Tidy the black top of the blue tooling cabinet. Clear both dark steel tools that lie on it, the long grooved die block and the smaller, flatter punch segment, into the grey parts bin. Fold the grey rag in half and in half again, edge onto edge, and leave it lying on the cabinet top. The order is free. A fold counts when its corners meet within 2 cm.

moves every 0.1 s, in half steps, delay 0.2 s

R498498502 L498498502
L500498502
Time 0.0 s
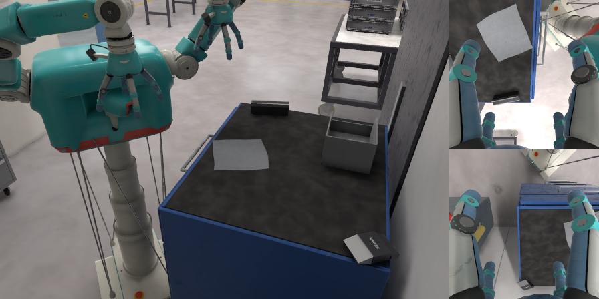C534 R440593440501600500591499542126t500427623i572500623m500572623r428500623e369554447 L491582505500600499409500458126t500573623i573500623m500427623r427500623e505551573

L506496501498498500500
R500496500 L514494502494496501500
L523492502492492501500e506510515
R500498502 L531490505488490500500e507512519
L541488506486488500500e512518524
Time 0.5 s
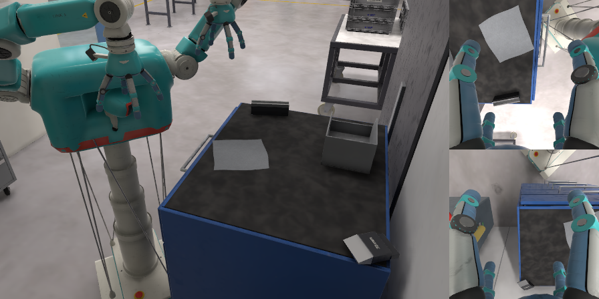C534 R440593440501600500591499542126t500427623i572500623m500572623r428500623e369554447 L493581505499600497410498456126t500573623i573500623m500427623r427500623e506552574

L552488506482486503500e518524525
L560490507480484503500e521530527
L566494508480484503500e523534527
L572498507481482505500e526540524
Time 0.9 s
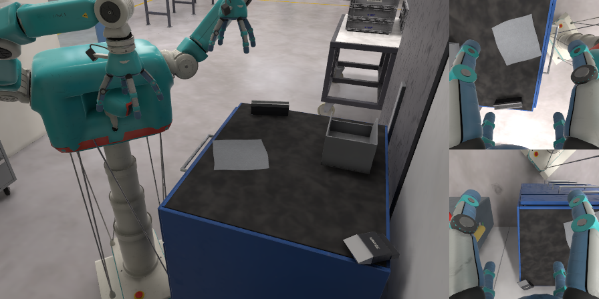C534 R440593440501600500591499542126t500427623i572500623m500572623r428500623e369554447 L503579506499599485415491448126t500573623i573500623m500427623r427500623e508556579

L578502504479482505500e531544519
L581510499479482507500e535550515
L580518495481482507500e536552508
L579524487483484507500e536554500
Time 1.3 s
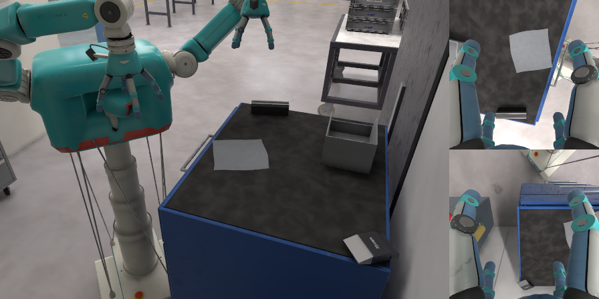C534 R440593440501600500591499542126t500427623i572500623m500572623r428500623e369554447 L519579506497595469423479440126t500573623i573500623m500427623r427500623e514564584

L575530478485486506500e539554488
L570536467487488506500e539554478
L564542455489490506500e537550468
L554544447492494503500e536544458
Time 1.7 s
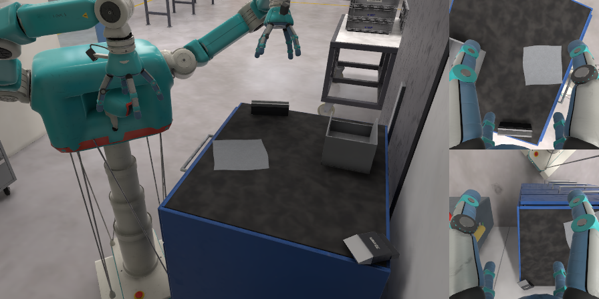C534 R440593440501600500591499542126t500427623i572500623m500572623r428500623e369554447 L536585502496590457432466435126t500573623i573500623m500427623r427500623e522576584

L542540434494496501500e532536446
L531540426498498498500e527526439
L522536420499500494500e522518434
L513528417500502490500e517510430
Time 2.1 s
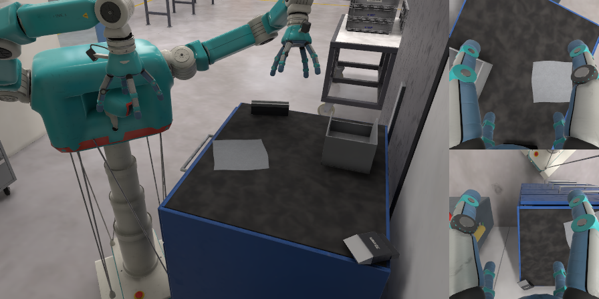C534 R440593440501600500591499542126t500427623i572500623m500572623r428500623e369554447 L547595490495588452436461434126t500573623i573500623m500427623r427500623e530586575

L504522414502504488500e511504429
L495514416504504485500e505492428
L491506420505504481500e499486429
L488498425504506477500e493480434
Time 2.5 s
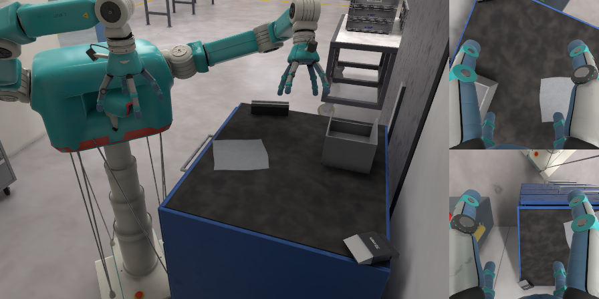C534 R440593440501600500591499542126t500427623i572500623m500572623r428500623e369554447 L550601471500589454432466435126t500573623i573500623m500427623r427500623e534589559

L485494432504506477500e489476443
L484486438502504477500e486470448
L485482446502504477500e484472452
L486480454502504477500e483474458
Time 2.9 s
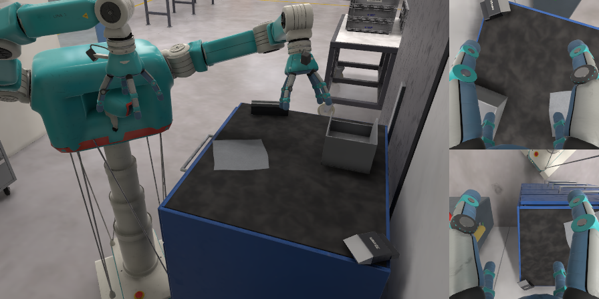C534 R440593440501600500591499542126t500427623i572500623m500572623r428500623e369554447 L548601455513589457425480436126t500573623i573500623m500427623r427500623e532584545

L488478461500502478500e484474464
L489478469501502482500e485478470
L490480477502502486500e486480478
L493484483500502488500e489484483
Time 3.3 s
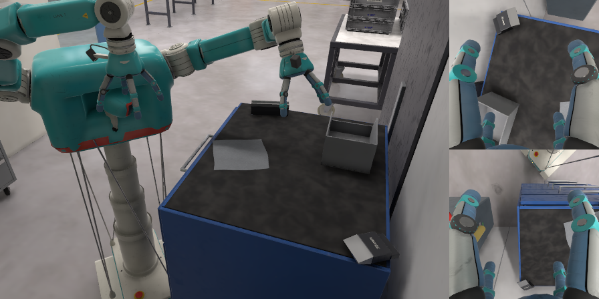C534 R440593440501600500591499542126t500427623i572500623m500572623r428500623e369554447 L545597445526587458422493438126t500573623i573500623m500427623r427500623e529578535

L496486488499500492500e492490491
L497492496499500496500
hold
hold
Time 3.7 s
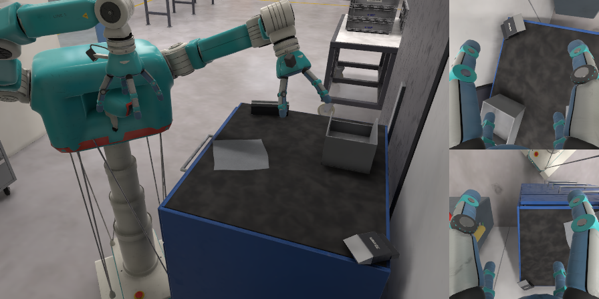C534 R440593440501600500591499542126t500427623i572500623m500572623r428500623e369554447 L544595441532585458421499438126t500573623i573500623m500427623r427500623e526575531

hold
hold
L498494502
L497494505
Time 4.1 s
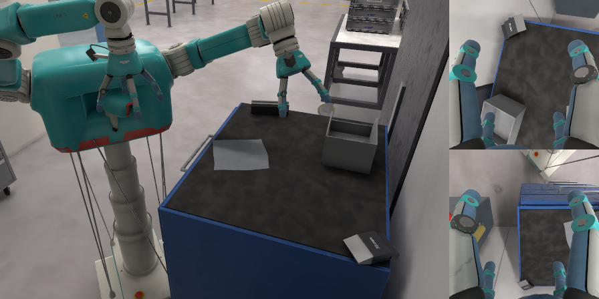C534 R440593440501600500591499542126t500427623i572500623m500572623r428500623e369554447 L544595441532585458421500439126t500573623i573500623m500427623r427500623e526575531

hold
hold
hold
R498500502e501510494 L500500500
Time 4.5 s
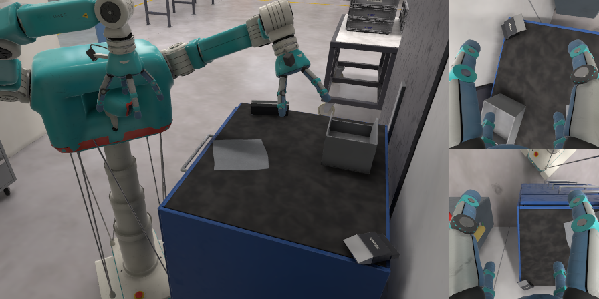C534 R440593440501600500591499542126t500427623i572500623m500572623r428500623e369554447 L544594442532585458421500439126t500573623i573500623m500427623r427500623e526575532

R500510502e506542475 L500510500e503522495
R500526502e510574464 L498526500e507544493
R500542500e512592464 L500542500e507558495
R500552500e513598468 L500552502e507564495
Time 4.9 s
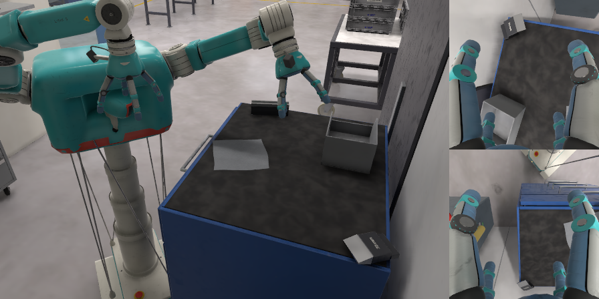C534 R440595440501600500591499542126t500427623i572500623m500572623r428500623e370558445 L544596442532585458421500439126t500573623i573500623m500427623r427500623e527576531

R500548502e515588477 L498548502e507560495
R499540504e512576484 L498542502e505554495
R499534504e511564490 L498534502e503548495
R498536502e511564492 L498534502e503548495
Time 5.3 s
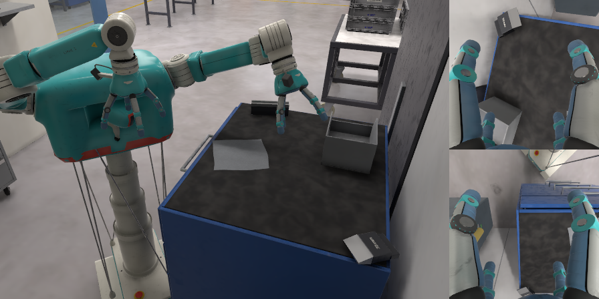C534 R440606440501600500591499542126t500427623i572500623m500572623r428500623e372577438 L544607441532585458421500439126t500573623i573500623m500427623r427500623e528589530

R498536502e509562492 L498536502e503550493
R498532502e506548497 L498530502e503548491
R498516502e503526504 L498514502e501536492
hold
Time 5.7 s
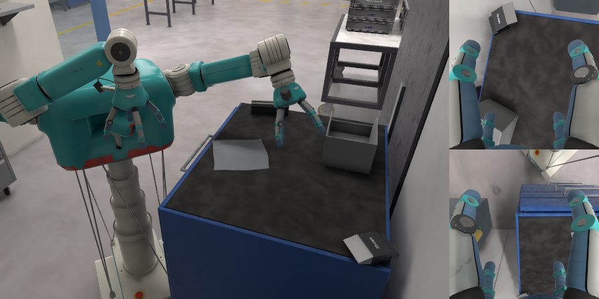C534 R440614440501600501591499542126t500427623i572500623m500572623r428500623e375591436 L544616441532585458421500439126t500573623i573500623m500427623r427500623e529600529

R499496504
hold
hold
L504500497500500498500
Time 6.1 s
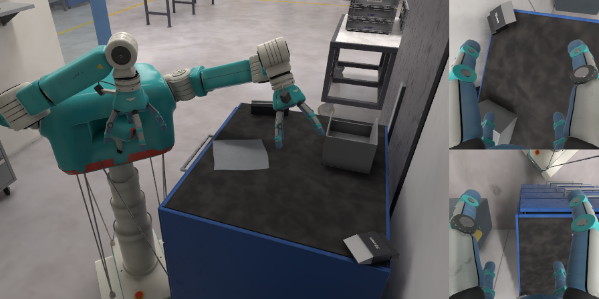C534 R440615440501600500591499542126t500427623i572500623m500572623r428500623e375594437 L544616442532585458421500439126t500573623i573500623m500427623r427500623e529604528

L515504481491500493500
L529512463482500487500
L541516451477500481500
L545518442474500478500
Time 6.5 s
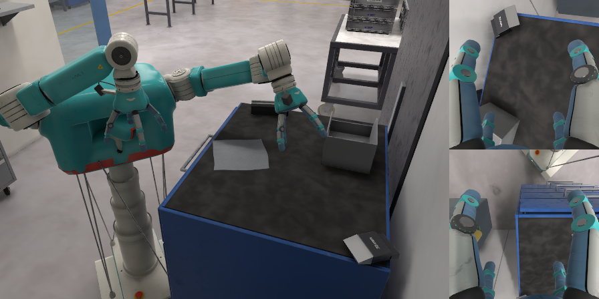C534 R440615440501600500591499542126t500427623i572500623m500572623r428500623e375594437 L547618438535582455421500438126t500573623i573500623m500427623r427500623e529605528

L545518440472500478500
L545518440472502478500
L547518442472502478500
L547520440472500478500
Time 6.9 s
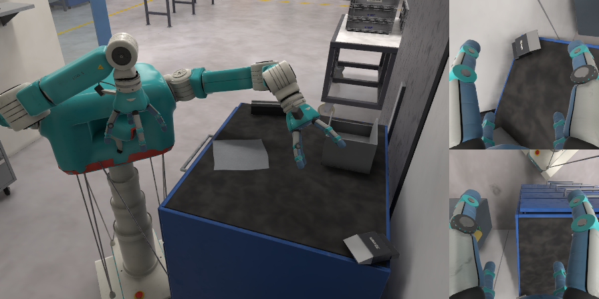C534 R440615440501600500591499542126t500427623i572500623m500572623r428500623e375594437 L557622425547566441421500438126t500573623i573500623m500427623r427500623e530610526

L547524440472500478500
L547526440472500478500
L547526440472500478500
L547526440472500478500
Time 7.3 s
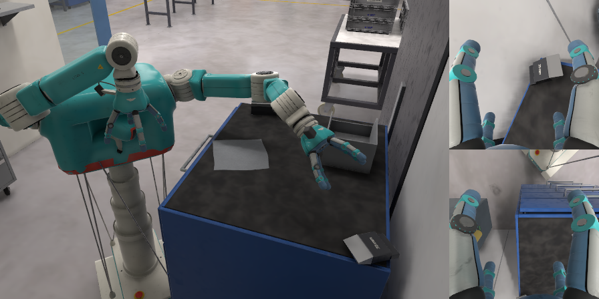C534 R440615440501600500591499542126t500427623i572500623m500572623r428500623e375594437 L568626412555544429421500438126t500573623i573500623m500427623r427500623e529618520

L544526444474500480500
L538524449477500481500
L532518458479500485500
R498496502 L524514470486500488500
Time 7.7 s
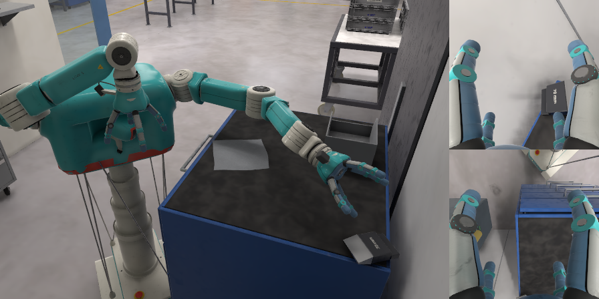C534 R440615440501600500591499542126t500427623i572500623m500572623r428500623e375594437 L578632399560522423421500438126t500573623i573500623m500427623r427500623e525627510

L512508486493500493500
hold
L500496502
hold
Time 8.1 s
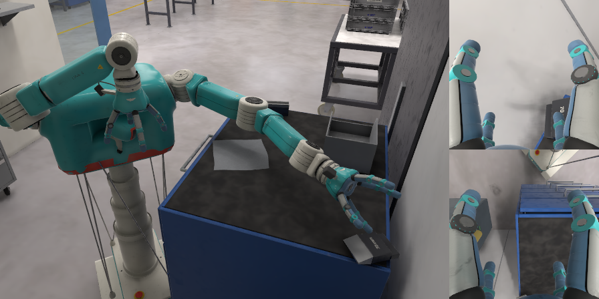C534 R440615440501600500591499542126t500427623i572500623m500572623r428500623e375594437 L582635393561511422421500438126t500573623i573500623m500427623r427500623e518632500

hold
hold
hold
L500498502
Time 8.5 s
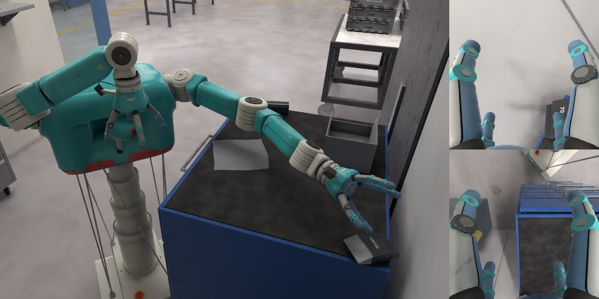C534 R440615440501600500591499542126t500427623i572500623m500572623r428500623e375594437 L582635393561511422421500438126t500573623i573500623m500427623r427500623e517632500

L502502500
L504506499498500500500
L506506499
L504506499
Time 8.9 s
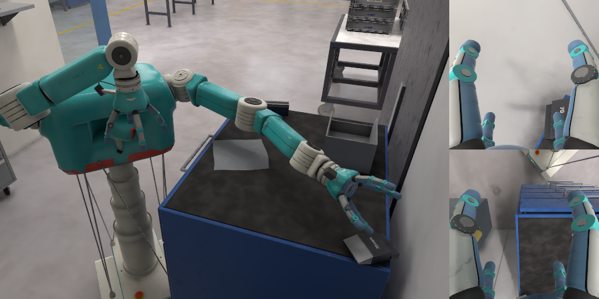C534 R440615440501600500591499542126t500427623i572500623m500572623r428500623e375594437 L583636393561511422421500438126t500573623i573500623m500427623r427500623e517633499

L500506500
L500508502
L500508502
L498508502
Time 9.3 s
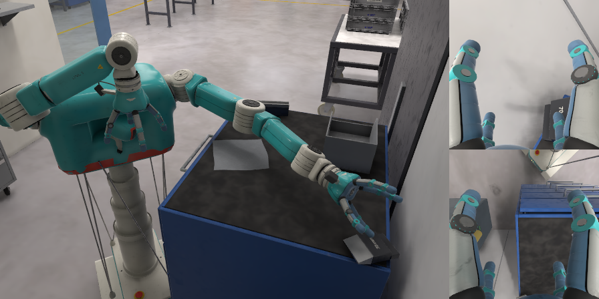C534 R440615440501600500591499542126t500427623i572500623m500572623r428500623e375594437 L583638392561510422421500438126t500573623i573500623m500427623r427500623e515633497

L498508500500502500500
L500508500e495498495
L500508500e493492497
L500506502e497492496
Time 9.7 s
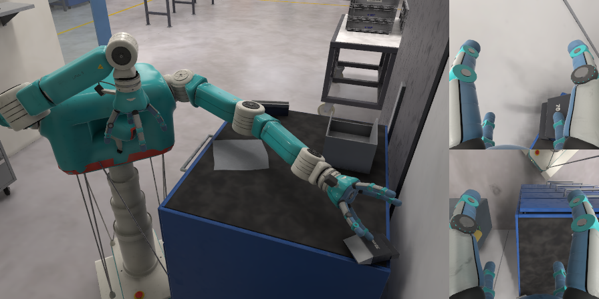C534 R440615440501600500591499542126t500427623i572500623m500572623r428500623e375594437 L584641392561510421421500439126t500573623i573500623m500427623r427500623e515635497

L501502504
L500502502
Lr498500499
hold
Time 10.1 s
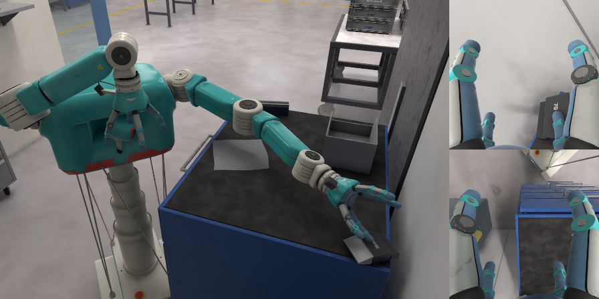C534 R440615440501600500591499542126t500427623i572500623m500572623r428500623e375594437 L584642392561510421421500439126t500573623i573500623m500427623r429500624e514633496

Lr496500498
Lr495500498
Lr496500499
Lr485500493
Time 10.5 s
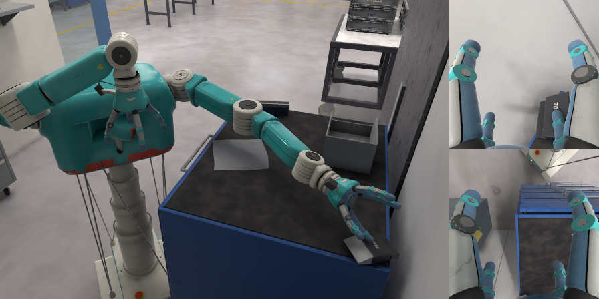C534 R440615440501600500591499542126t500427623i572500623m500572623r428500623e375594437 L584643392561511421421500439126t500573623i573500623m500427623r431500624e514633496

Lr483500492
hold
Lr483500491
hold
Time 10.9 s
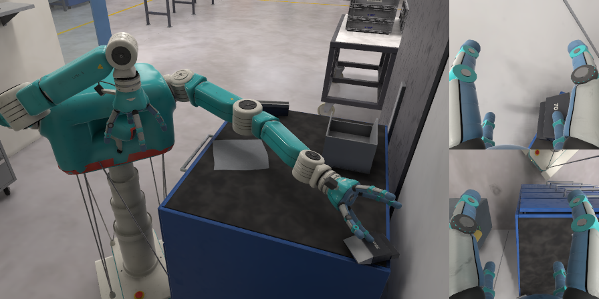C534 R440615440501600500591499542126t500427623i572500623m500572623r428500623e375594437 L584642392561510421421500439126t500573623i573500623m500427623r428500624e514633496

Lr483500491
hold
hold
hold
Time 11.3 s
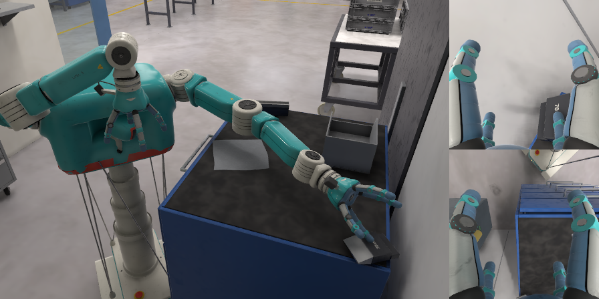C534 R440615440501600500591499542126t500427623i572500623m500572623r428500623e375594437 L584642392561510421421500439126t500573623i573500623m500427623r427500624e514633496

L500516500507498505500
L502516498509498507500
L504512497507498505500r483500491e467498473
L502510498505500503500r483500491e477502481
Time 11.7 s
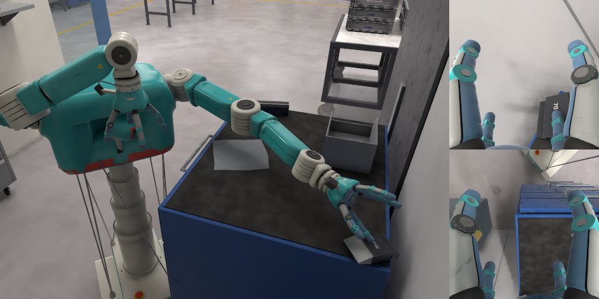C534 R440615441501600500591499542126t500427623i572500623m500572623r428500623e375594437 L584643392561512422421500439126t500573623i573500623m500427623r430500625e513633495

Le488504490
hold
Lr485500493
Lr488500494
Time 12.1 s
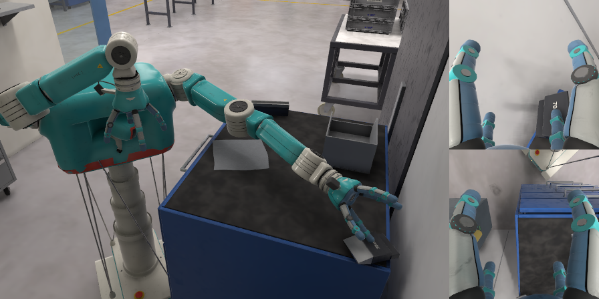C534 R440615441501600500591499542126t500427623i572500623m500572623r428500623e375594437 L584643391561515422421500439126t500573623i573500623m500427623r431500626e508632491

Lr489500495
L500514502r485500493e507508503
L500516502r483500492e512508510
L500518502r483500492e509510509
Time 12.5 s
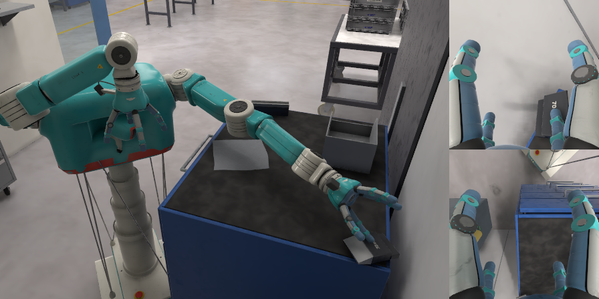C534 R440615440501600500591499542126t500427623i572500623m500572623r428500623e375594437 L584643391561515422421500439126t500573623i573500623m500427623r433500627e508632491

L500520502r483500492e509512507
L502520502502500502500r483500492e505506503
L500522502505500503500r483500493
L500518502507498507500r485500494
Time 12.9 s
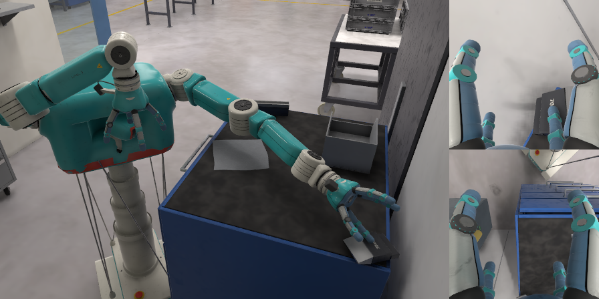C534 R440615441501600500591499542126t500427623i572500623m500572623r428500623e375594437 L583645392561515422421500439126t500573623i573500623m500427623r439500629e511632494

L501516504509498509500r487500496
L499510506511500508500
L495508509514500510500
L496506511516500512500r482500495
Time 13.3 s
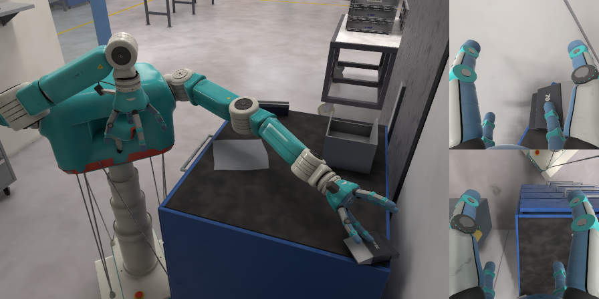C534 R440615440501600500591499542126t500427623i572500623m500572623r428500623e375594437 L583647392560522423421499438126t500573623i573500623m500427623r448500630e512631494

L493508509516500512500
L493508509514500510500
L493508509514500510500r482500495
L493506509511500508500r482500496
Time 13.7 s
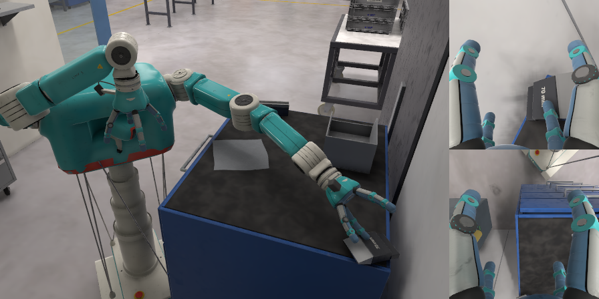C534 R440615440501600500591499542126t500427623i572500623m500572623r428500623e375594437 L582647394558533426421500438126t500573623i573500623m500427623r451500631e513628495

L493506509509500507500
L495506507507500505500
hold
Lr481500496
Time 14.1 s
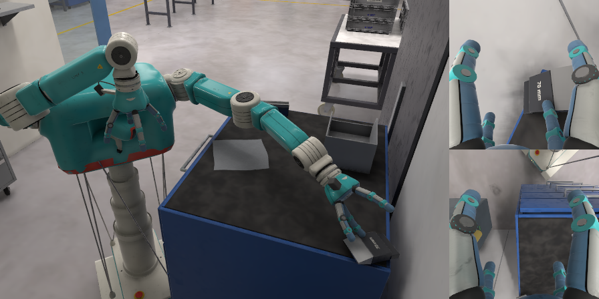C534 R440615440501600500591499542126t500427623i572500623m500572623r428500623e375594437 L581648395556540428421500438126t500573623i573500623m500427623r452500631e513626495

Lr481500496
L501502504
L499478504500500502500r481500496
L497456505497500505500
L494456503485502510500r484500495
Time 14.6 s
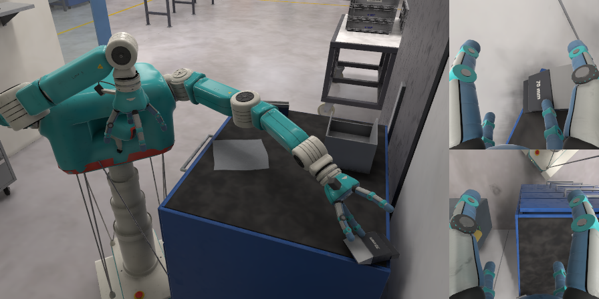C534 R440615440501600500591499542126t500427623i572500623m500572623r428500623e375594437 L581648395556541428421500439126t500573623i573500623m500427623r452500631e513626495

L494470503475504518500r492500497
L498482502471506523500r493500497
L500486498469506523500r493500497
L497486496469506521500r493500497
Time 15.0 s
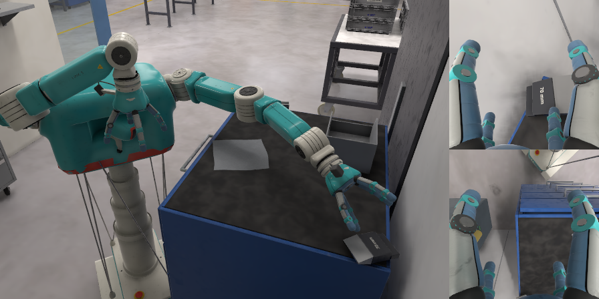C534 R440615440501600500591499542126t500427623i572500623m500572623r428500623e375594437 L580641395552538423421488440126t500573623i573500623m500427623r435500628e517623499

L495484497469506521500r493500497
L495484497469506521500r493500497
L495486497469506521500r493500497
L495486495469506521500r493500497
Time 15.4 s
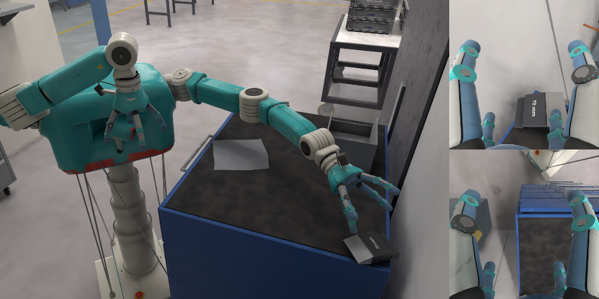C534 R440615440501600500591499542126t500427623i572500623m500572623r428500623e375594437 L579638394543527414422462449126t500573623i573500623m500427623r431500626e520626502

L495486497471506521500r493500496
L496490499482502513500r493500496
L498494502r493500496
hold
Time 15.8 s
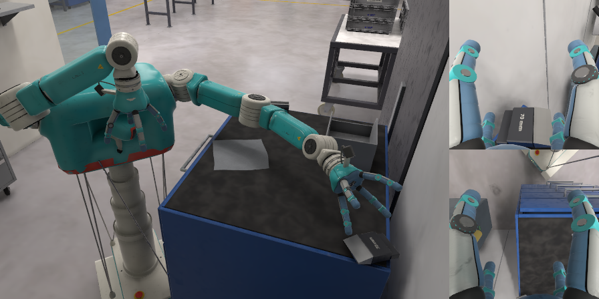C534 R440615440501600500591499542126t500427623i572500623m500572623r428500623e375594437 L579635393536514408429440464126t500573623i573500623m500427623r425500623e520632503

Lr493500496
Lm500495498r493500496
hold
Lr497500498
